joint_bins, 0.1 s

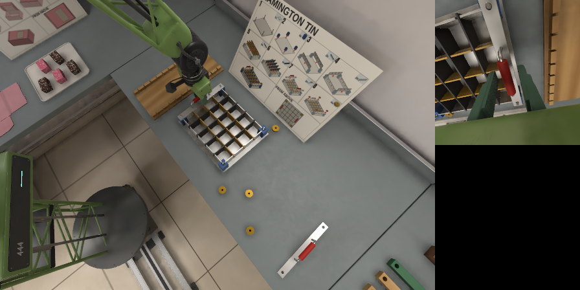R joints -19 48 108 0 25 -3, 793 257 927, 0 0 -100, -39 92 0, 36. Torso joints 755. Base. Camera 781 -144 1556, 3 32 -95, 95 -30 -7

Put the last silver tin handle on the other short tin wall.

128 127 128 128 129 128 88 128 128 128 128
